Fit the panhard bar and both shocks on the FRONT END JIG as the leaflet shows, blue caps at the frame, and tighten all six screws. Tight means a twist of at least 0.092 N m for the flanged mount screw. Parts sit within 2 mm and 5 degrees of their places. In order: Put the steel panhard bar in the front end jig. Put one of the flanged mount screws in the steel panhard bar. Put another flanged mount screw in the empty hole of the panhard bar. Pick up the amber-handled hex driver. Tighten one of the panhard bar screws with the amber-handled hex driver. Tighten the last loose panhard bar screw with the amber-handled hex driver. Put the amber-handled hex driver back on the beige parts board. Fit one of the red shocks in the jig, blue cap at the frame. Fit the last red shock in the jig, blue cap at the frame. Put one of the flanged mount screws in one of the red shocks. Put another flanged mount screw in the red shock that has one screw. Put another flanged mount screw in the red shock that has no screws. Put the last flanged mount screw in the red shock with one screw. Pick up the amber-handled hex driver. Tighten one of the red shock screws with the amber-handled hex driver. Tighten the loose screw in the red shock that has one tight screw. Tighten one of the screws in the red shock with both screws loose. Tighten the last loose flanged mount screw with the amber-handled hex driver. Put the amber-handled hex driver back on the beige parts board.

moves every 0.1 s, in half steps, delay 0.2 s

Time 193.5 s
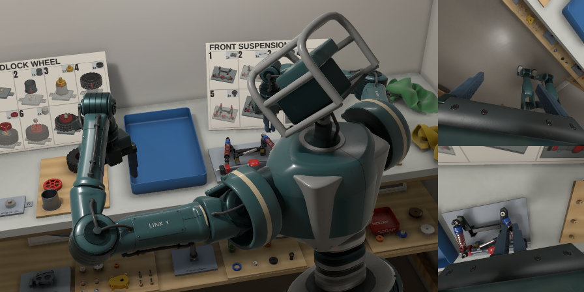C536 R531785673499600502597501524009e604734650 L430730535496600499577504564110e435710469

R497518510
R501510503
R502504501
hold
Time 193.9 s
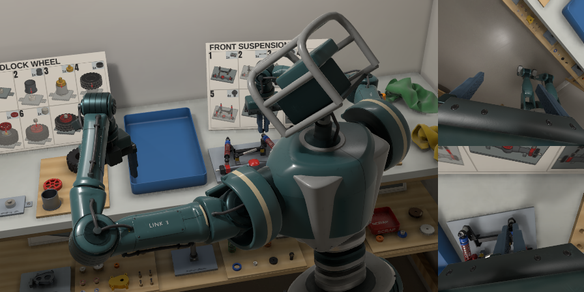C536 R528789677498600503597501524009e598736650 L430730535496600499577504564110e435710469

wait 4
R501502498
R501506498
R500506500
R502506501
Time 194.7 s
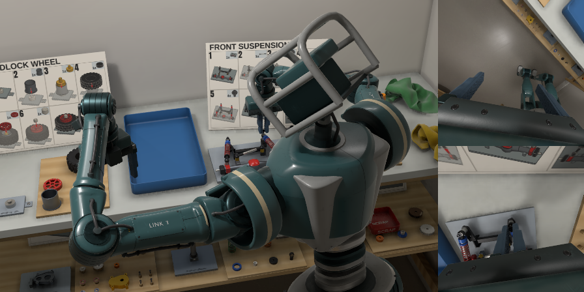C536 R528790677498600503597501524009e598736650 L430730535496600499577504564110e435710469

R500506500
R500506500
R500504500
R500502500
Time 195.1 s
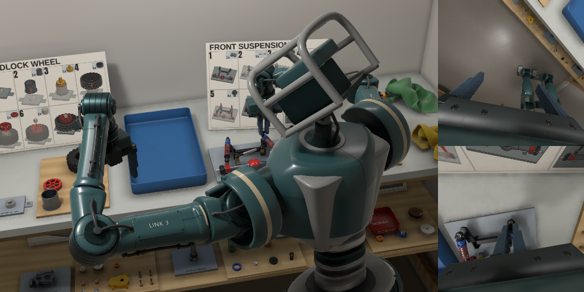C536 R528791677498600503597501524009e599736650 L430730535496600499577504564110e435710469

hold
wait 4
R500500500500500500515
hold
hold
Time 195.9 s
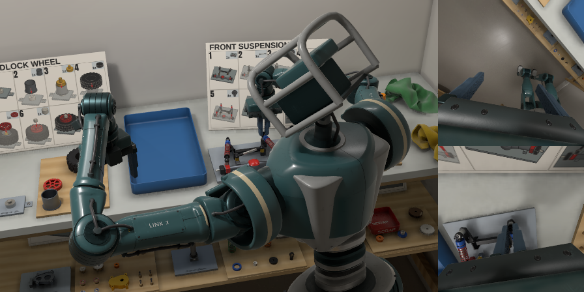C536 R528792677498600503597501524009e598737650 L430730535496600499577504564110e435710469

hold
hold
hold
R500490500500500500516
R500476500
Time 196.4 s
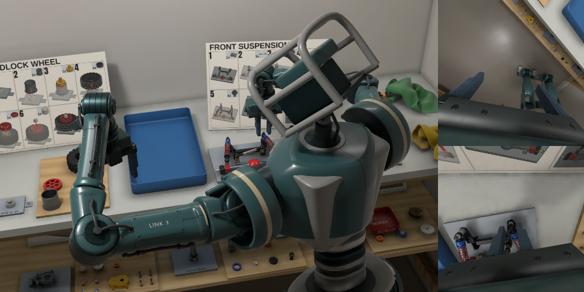C536 R528792677498600503597501524024e598737650 L430730535496600499577504564110e435710469

R504454500
R513436501500502500500
R536422505
R560418508500504500500
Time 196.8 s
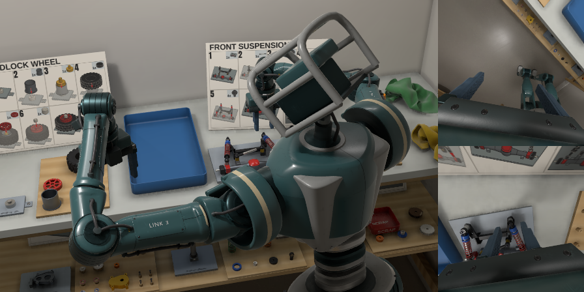C536 R529784677498600503597501524040e599735650 L430730535496600499577504564110e435710469

R581428509
R592442511498504499500
R598456512498506499500
R601464514500506500500
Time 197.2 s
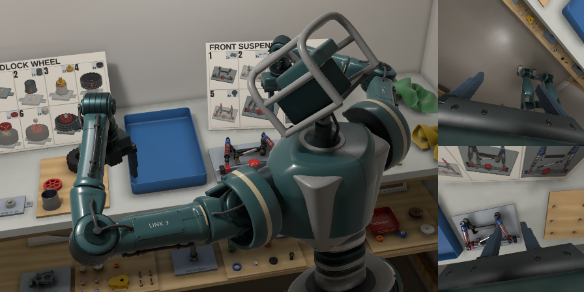C536 R543768679498600503598501522040e609728650 L430730535496600499577504564110e435710469

R607472513500506500500
R608476514498506499500
R607480515498506499500
R608484518501508498500
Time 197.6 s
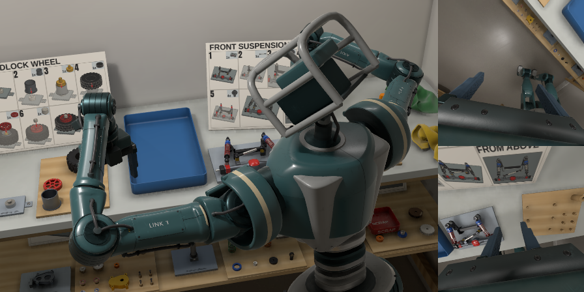C536 R566760682498600503599502517040e626725644 L430730535496600499577504564110e435710469

R612490516501508498500
R613494514498506499500
R611496513498506499500
R611500513500506500500
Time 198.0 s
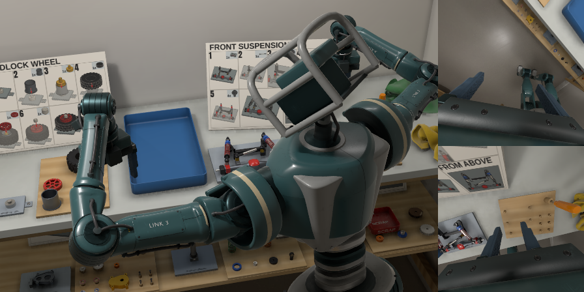C536 R591757685498600503599501512040e641723635 L430730535496600499577504564110e435710469

R606504514500506500500
R595508513501506498500
R577510511501504498500
R559512507
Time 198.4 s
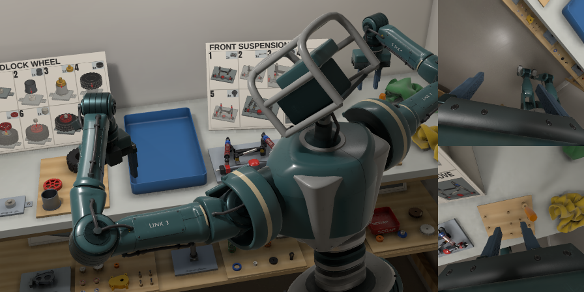C536 R614758688498600503600502507040e651721626 L430730534496600499577504564110e435710469

R536512505500502500500
R518512501
hold
R502502501
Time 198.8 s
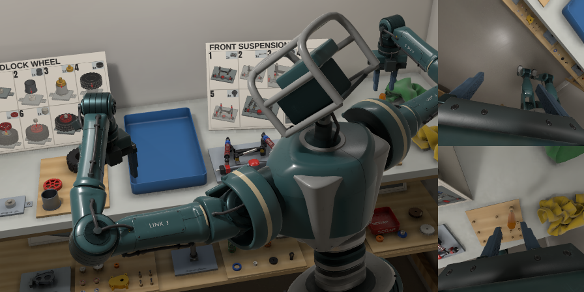C536 R625760690498600503600501506040e655720621 L430730535496600499577504564110e435710469

hold
hold
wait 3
R498508499500504500500
R497518498500506500500
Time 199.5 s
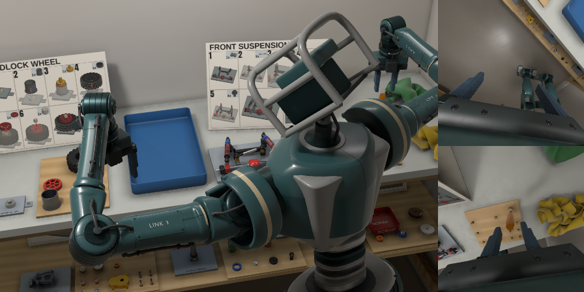C536 R626761690499600503600501505040e656720621 L430730535496600499577504564110e435710469

R498532499
R499546502500502500500
R499554502500502500500
R498558499
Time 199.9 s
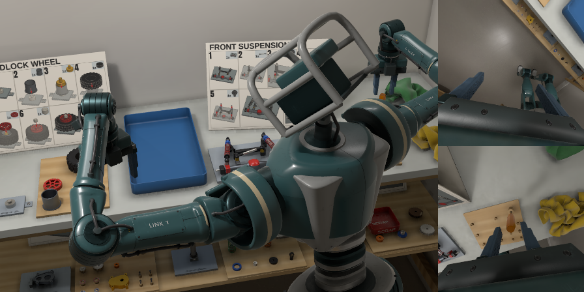C536 R625765690499600503600501503040e656720620 L430730535496600499577504564110e435710469

R498552499
R497542501
R499528502
R500516500
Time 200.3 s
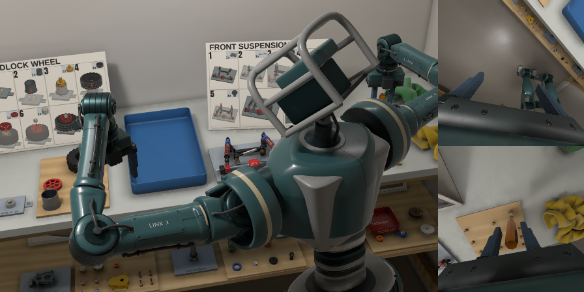C536 R625777690499600503600501502040e656720620 L430730535496600499577504564110e435710469

hold
hold
R502500501
hold
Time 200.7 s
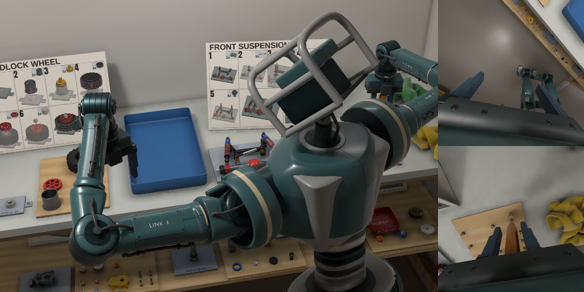C536 R625781690499600503600501502040e656720620 L430730535496600499577504564110e435710469

R500500500500500500495
hold
hold
R500500500500500500495
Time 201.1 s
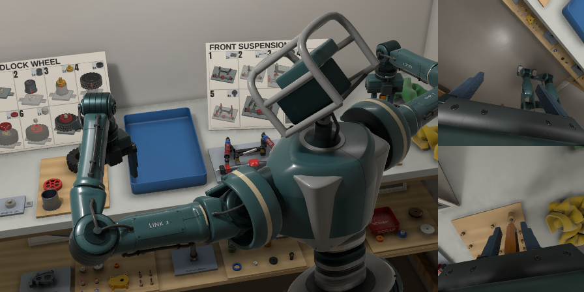C536 R625781690499600503600501502039e656720620 L430730535496600499577504564110e435710469

hold
R500500500500500500495
hold
R500500500500500500495
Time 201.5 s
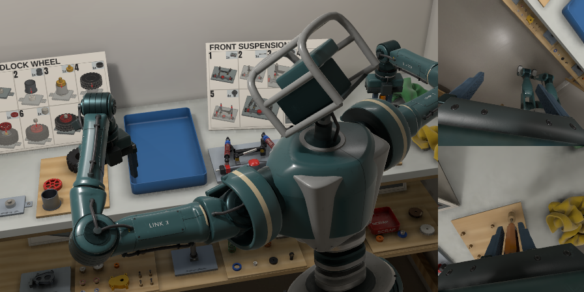C536 R625781690499600503600501502030e656720620 L430730535496600499577504564110e435710469

hold
R500500500500500500495
hold
hold
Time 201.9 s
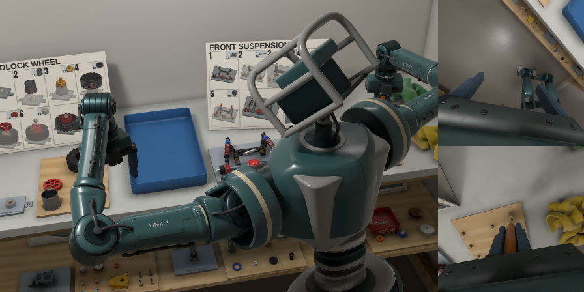C536 R625781690499600503600501502021e656720620 L430730535496600499577504564110e435710469

R500500500500500500505
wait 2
R498488499
R499474497
R499454497
R498440499
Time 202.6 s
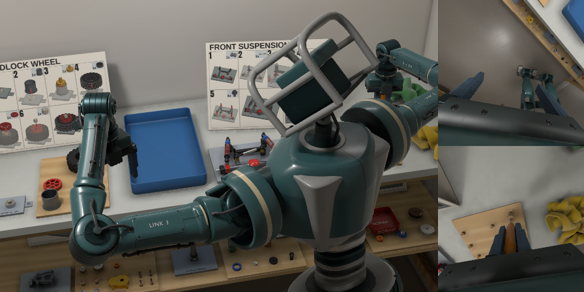C536 R625779690499600503600501502020e656720620 L430730535496600499577504564110e435710469

R490442497500498500500
R477452491500494500500
R450464482500486500500
R423474473500478500500
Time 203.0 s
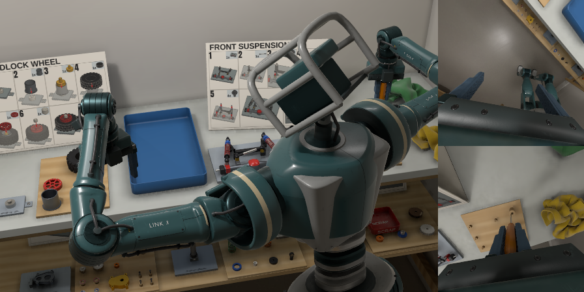C536 R624768689499600503600501503020e656720620 L430730535496600499577504564110e435710469

R401482464500474500500
R392486459498472499500
R387488458498470499500
R386490460499470502500e457506544 Le502500501
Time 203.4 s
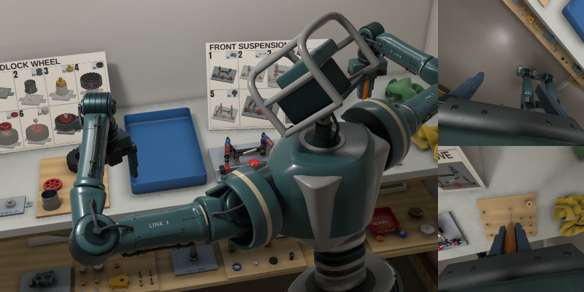C536 R609763684499600504599501517020e654721623 L430730535496600499577504564110e435710469

R388490461499470502500
R388490461499470502500
R391496460500470500500
R390498462500470500500
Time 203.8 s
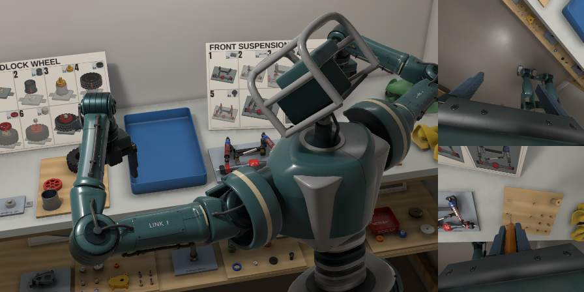C536 R583760675498600503592500539020e644722633 L430730535496600499577504564110e435710469

R388498461499470502500
R383500458499470502500
R383500458500470500500e402500539
R384502461500470500500e397498532
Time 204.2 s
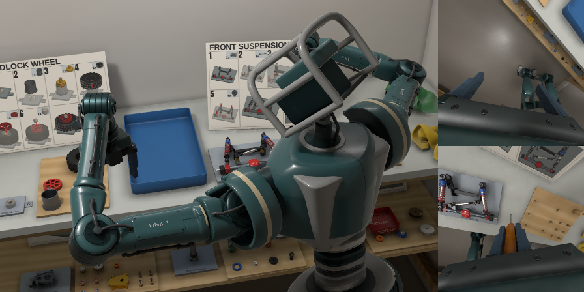C536 R559759666498600502581501559020e628724643 L430730535496600499577504564110e435710469

R384504461499470502500e400486524
R385508462499470502500e400482515 Le501498498
R387508463502470501500e395490507
R389508464502470501500e393496499
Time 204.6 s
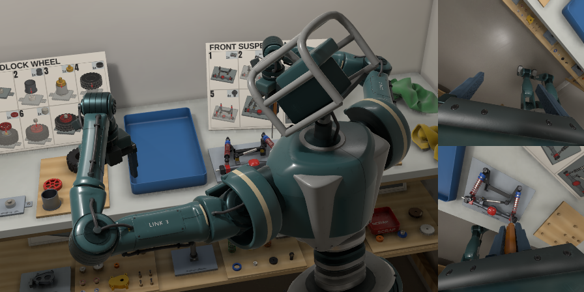C536 R529760656498600501563501578020e605723651 L430730535496600499577504564110e435709469

R394510467501472503500
R405514471499476502500
R427518475500482500500
R449520481502486501500
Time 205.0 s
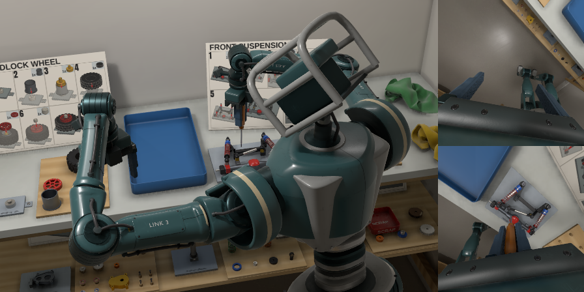C536 R505762648497600501544501590020e582721650 L430730535496600499577504564110e435709469

R476520490
R495518497
R500512500
R500504500
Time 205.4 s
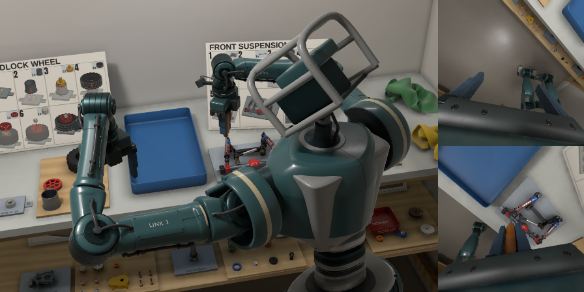C536 R496766644497600501537500593020e571723648 L430730535496600499577504564110e435709469

hold
hold
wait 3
R503500499
R504502498
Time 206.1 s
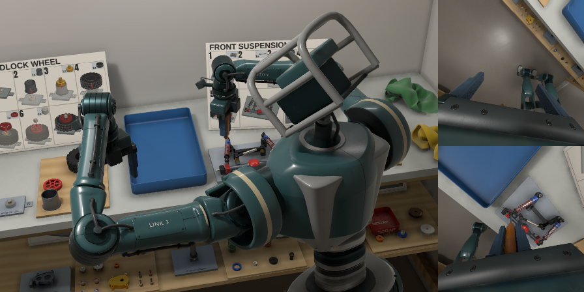C536 R496767644497600501537500593020e571723648 L430730535496600499577504564110e435709469

R504506498
R501508498498508499500
R500506500500546500500
R501504498500588500500
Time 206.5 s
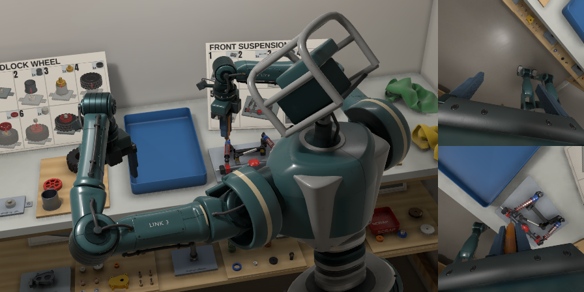C536 R496768643497600501538500593020e572724648 L430730535496600499577504564110e435709469

R501502498500606500500
R500502500498610499500
R498500499498610499500
R499500497500612500500
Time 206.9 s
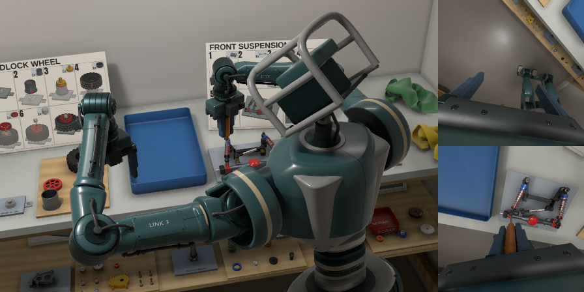C536 R497769644497600503580501559020e572724648 L430730535496600499577504564110e435709469

R501500498499610502500
R500500500499610502500
R500500500497610501500
R500500500498612499500
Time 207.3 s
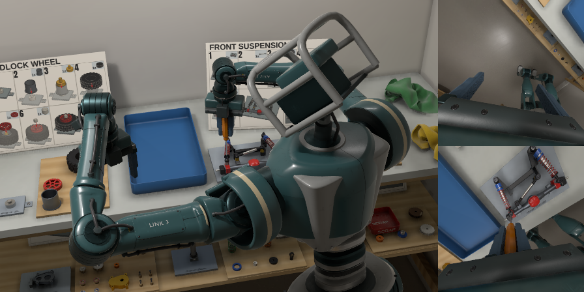C536 R499769643500600504595502470020e571725648 L430730535496600499577504564110e435709469

R498500499500610500500
R499500497500610500500
R500500500499612502500
R500500500499612502500
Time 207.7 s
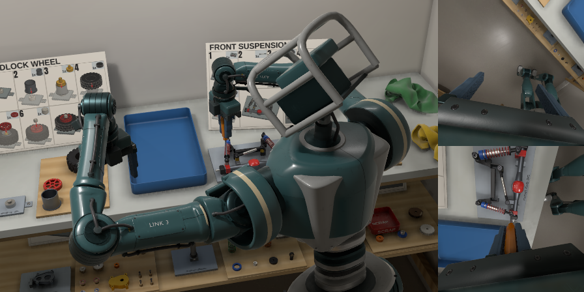C536 R499769642503600503541502409020e571726648 L430730535496600499577504564110e435709469

R500500500499612502500
R502498501500612500500
R502498501500610500500
R502498501500610500500
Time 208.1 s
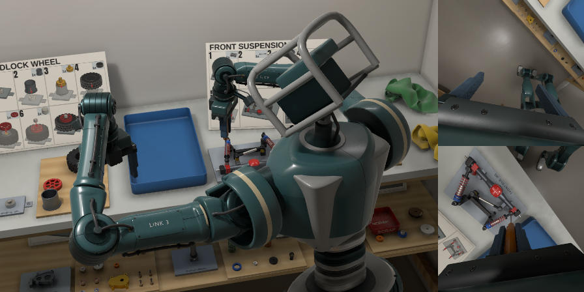C536 R499769640503600501469502405020e571727648 L430730535496600499577504564110e435709469

R503500499500612500500
R503500499500612500500
R503500499498610499500
R502500501498612499500
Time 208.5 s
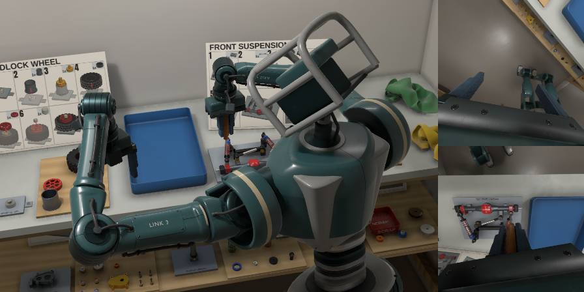C536 R497769640501600498405500470020e571728648 L430730535496600499577504564110e435709469

R501500498499612497500
R501500498499610497500
R501500498500610500500
R503500499500604500500
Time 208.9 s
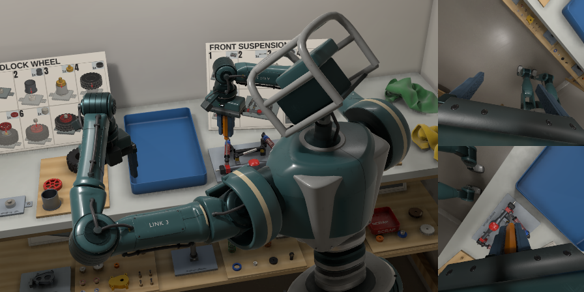C536 R496769641499600497409500542020e571729648 L430730535496600499577504564110e435709469

R503494499498564499500
R500488500498514499500
R500488500499456497500
R501488498501410498500e501470503
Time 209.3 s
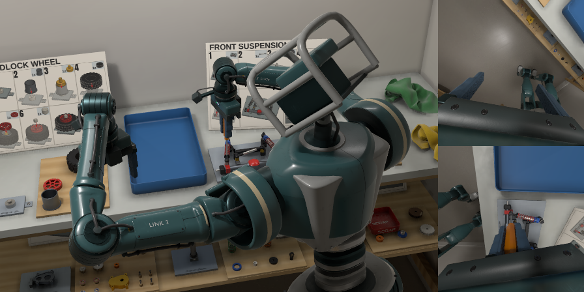C536 R495769642497600498457500590020e571730648 L430730535496600499577504564110e435709469

R501498498500390500500e507470504
R501500503500386500500
R499502502500386500500
R500502500500386500500
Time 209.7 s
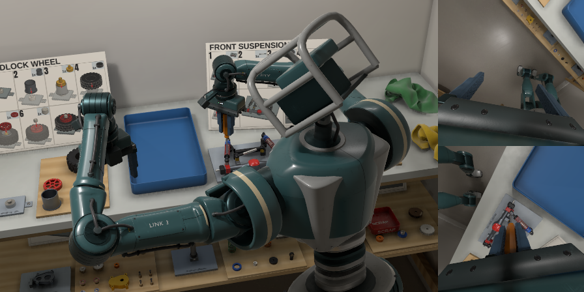C536 R496767641500600497410501544020e571725648 L430730535496600499577504564110e435709469

R500500500500386500500
R500498500500388500500
R498498499500388500500
R498500499500386500500
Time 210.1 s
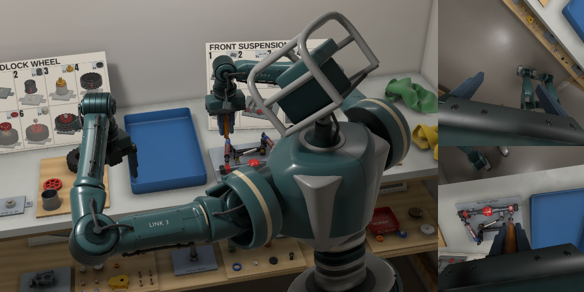C536 R497767640502600498404501471020e571725648 L430730535496600499577504564110e435709469

R498500499500384500500
R500498500500386500500
R500498500500386500500
R500500500500386500500
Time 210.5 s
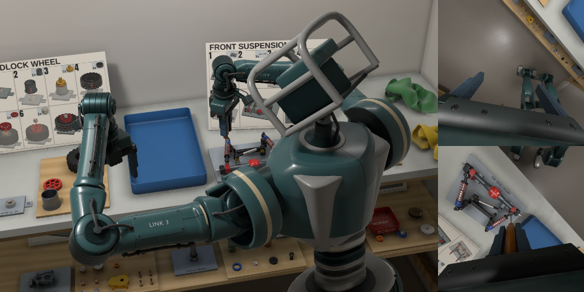C536 R499767640503600500460501408020e571724648 L430730535496600499577504564110e435709469

R500500500500386500500
R500500500500386500500
R500500500500386500500
R501500498500386500500
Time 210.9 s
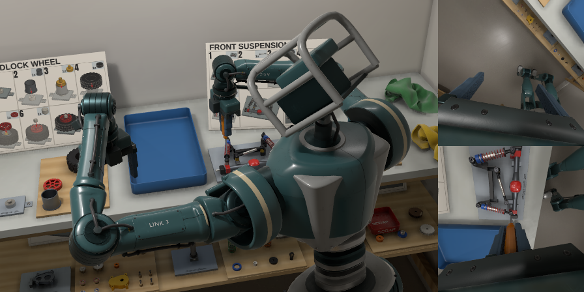C536 R499767642502600502544501410020e571724648 L430730535496600499577504564110e435709469

R500500500500386500500
R500500500500386500500
R500500500501386498500
R500500500501386498500
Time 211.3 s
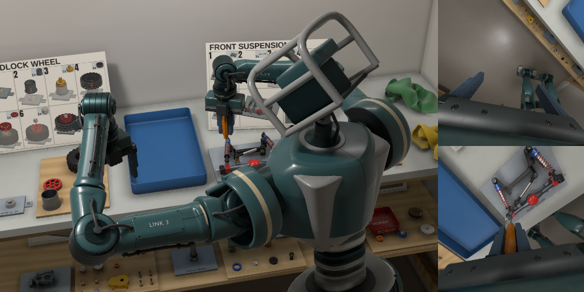C536 R499767643499600503599501486020e572723648 L430730535496600499577504564110e435709469

R500500500500386500500
R501500498500386500500
R503500499500386500500
R502498501500394500500
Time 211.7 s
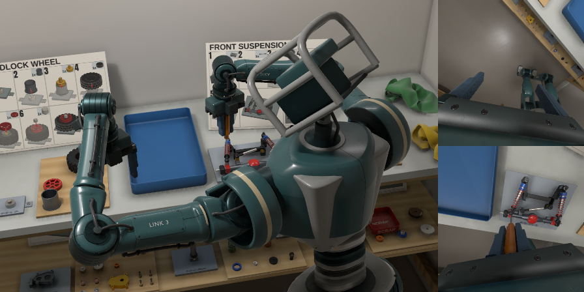C536 R497767644497600502575501566020e571723648 L430730535496600499577504564110e435709469

R500498500501434498500
R500500500
R500500500500496500500
hold
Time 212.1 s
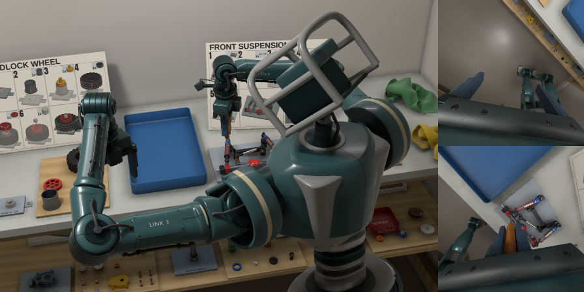C536 R496767643497600500523500597020e572723648 L430730535496600499577504564110e435709469

R500500500
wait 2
R500504500
R497506501
R497510501
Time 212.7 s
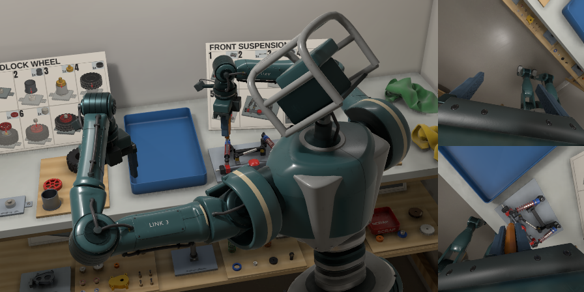C536 R496767643497600500522501597020e572723648 L430730535496600499577504564110e435709469

R499510502500508500500
R500508500500548500500
R500506500500592500500
R500504500500610500500
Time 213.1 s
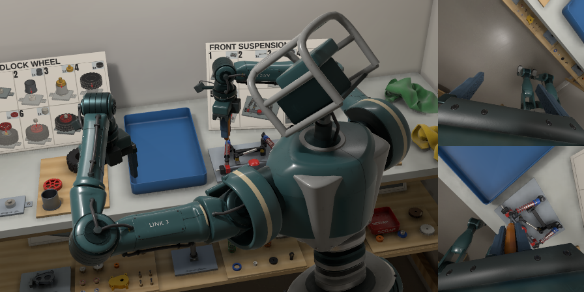C536 R496769643497600501530500596020e571723648 L430730535496600499577504564110e435709469

R500504500499614502500
R499504502499614502500
R499504502500614500500
R497504501500614500500
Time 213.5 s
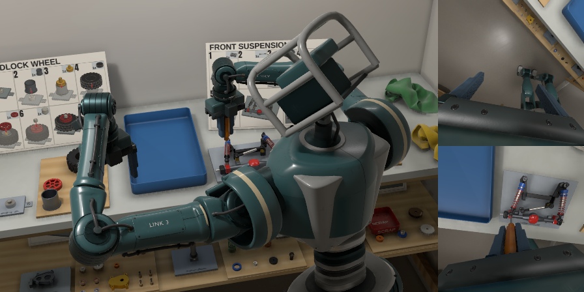C536 R497769644498600503590501544020e571724648 L430730535496600499577504564110e435709469

R500504500500614500500
R500504500499614502500
R500504500499616502500
R500504500500616500500
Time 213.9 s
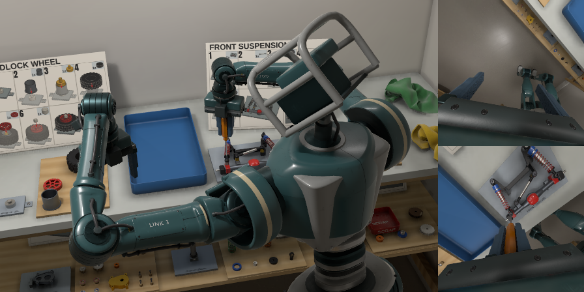C536 R499769643501600503592501460020e571725648 L430730534496600499577504564110e435709469

R498504499500614500500
R500504500500614500500
R500504500500616500500
R500504500500616500500e500500500
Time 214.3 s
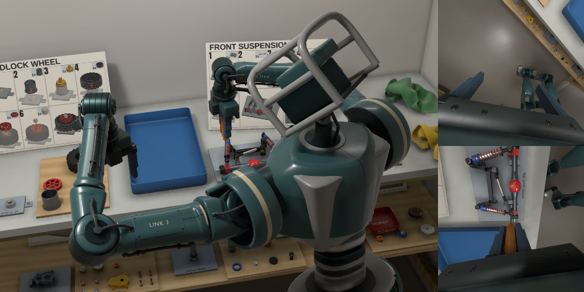C536 R499769641503600502530501405020e571725648 L430730534496600499577504564110e435709469

R500504500500614500500
R499504502499614502500
R499504502500614500500
R500504500500614500500
